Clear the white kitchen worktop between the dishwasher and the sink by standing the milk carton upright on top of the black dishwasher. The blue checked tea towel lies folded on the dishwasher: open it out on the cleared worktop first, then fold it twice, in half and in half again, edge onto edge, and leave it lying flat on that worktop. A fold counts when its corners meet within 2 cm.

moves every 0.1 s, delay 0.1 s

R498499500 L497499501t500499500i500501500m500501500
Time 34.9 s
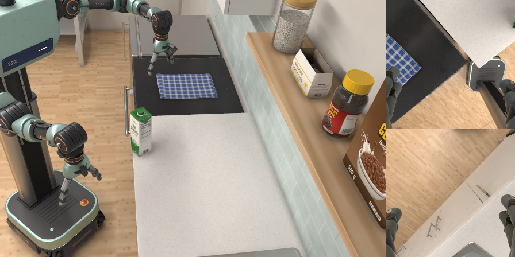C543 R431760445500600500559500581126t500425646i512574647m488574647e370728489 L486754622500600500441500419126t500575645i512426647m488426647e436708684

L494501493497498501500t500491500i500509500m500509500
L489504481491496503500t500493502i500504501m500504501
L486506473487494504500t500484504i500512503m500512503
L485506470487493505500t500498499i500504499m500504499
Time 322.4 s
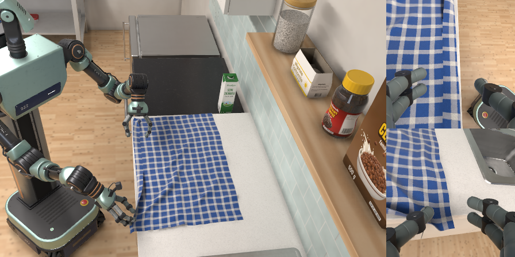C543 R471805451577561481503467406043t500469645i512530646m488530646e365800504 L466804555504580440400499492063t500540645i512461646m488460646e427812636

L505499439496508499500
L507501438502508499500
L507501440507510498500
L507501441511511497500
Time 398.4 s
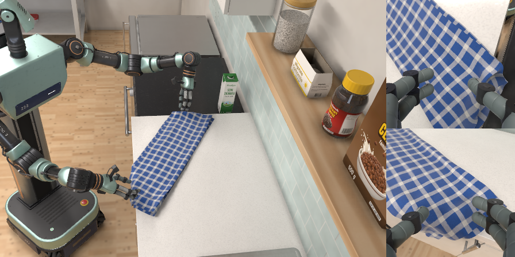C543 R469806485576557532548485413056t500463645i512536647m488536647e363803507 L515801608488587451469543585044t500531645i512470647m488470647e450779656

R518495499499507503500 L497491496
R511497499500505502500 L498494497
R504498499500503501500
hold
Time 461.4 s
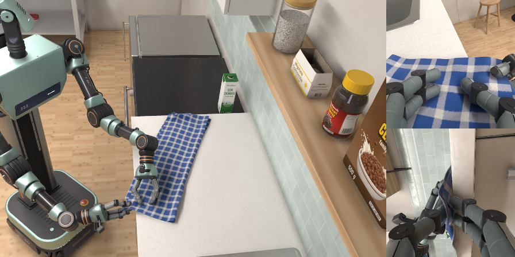C543 R464823474595483525517599504000t500490647i512506648m488506648e346814506 L482818478505554416403523509027t500522645i512479647m488479647e421799580

L501487500t500507500i500497500m500497500
L504482500499498500500t500503500i500496500m500497500
L510484500498494500500t500500499m500497500
L517489498498491500500t500500499i500496500m500496500
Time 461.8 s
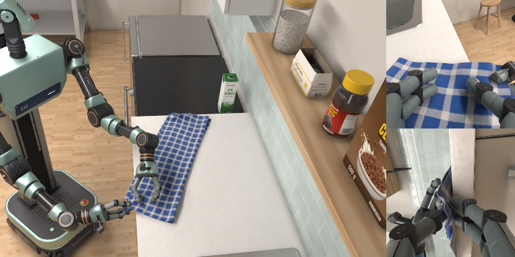C543 R465823474595483525517599504000t500491646i512506648m488506648e346814506 L483814478506554416403523508039t500530646i512475647m488474647e421798580

L524494497497488501500
L529497496497485501500t500503500i500496500m500496500
L530498496497484500500
L529497496496484500500t500503500i500497500m500497500
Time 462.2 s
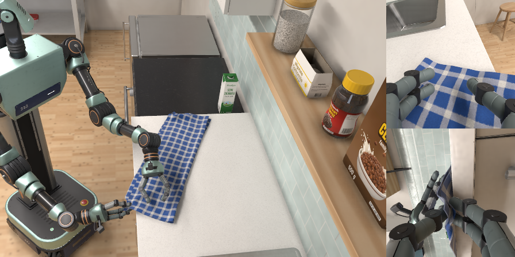C543 R464823474595483525517599504000t500491646i512506648m488506648e346814506 L494811476520551417403521489043t500530645i512471647m488471647e424795578

L529498496496485500500
L527499497497485500500m500499500
L521502498498488500500
L514505498498492500500
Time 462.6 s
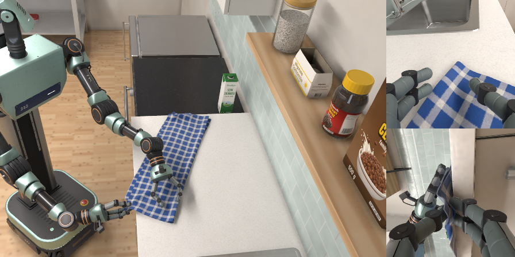C543 R464823474595483525517599504000t500491646i512506648m488506648e346814506 L507811474539547421408520467048t500533645i512468647m488468647e427789576

L507507500499495500500
L502510501
L499510501
L499510502500500499500
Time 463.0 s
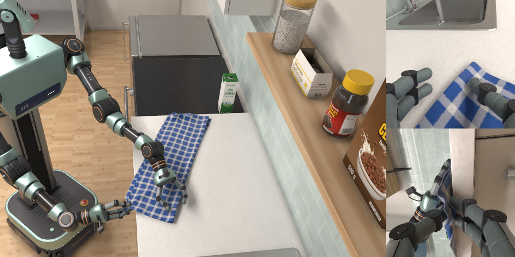C543 R465823474595483525517599504000t500491646i512506648m488506648e346814506 L512815473545546423411519459048t500533645i512468647m488468647e429786575

L498507502
L498504501
L499501501
hold
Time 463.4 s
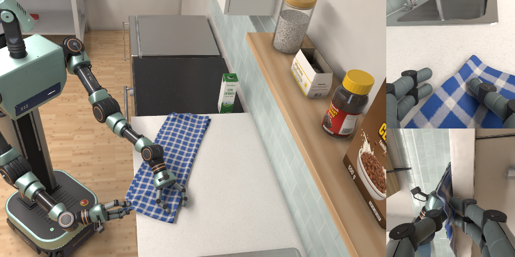C543 R464823474595483525517599504000t500491646i512506648m488506648e346814506 L512818473545546423411519459048t500533645i512468647m488468647e429786575

L499500502501500500500
hold
L498500501
hold
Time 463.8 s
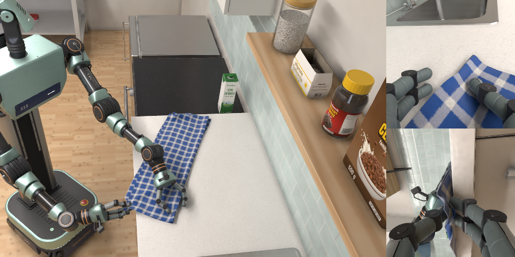C543 R464823474595483525517599504000t500491646i512506648m488506648e346814506 L512818473545546424411519459048t500533645i512468647m488468647e429785575

Lt500500501i500502500m500501500
L498500501t500496501i500506500m500505500
L497500501501500499500t500495500
L496500500501500498500t500495500i500506500m500505500
L495500499501500497500t500494500i500506500m500505500
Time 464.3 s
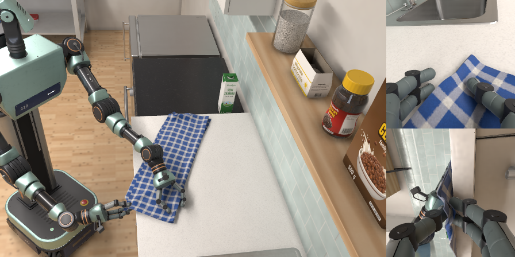C543 R464823474595483525517599504000t500491646i512506648m488506648e346814506 L511818473546546424411520459040t500529646i512473647m488472647e429786575

L495500500501500497500t500495500i500506500m500505500
L496500500501500497500t500495500i500506500m500505500
L496500500502500496500t500495500i500506500m500505500
L496500500502500496500t500495500i500506500m500505500
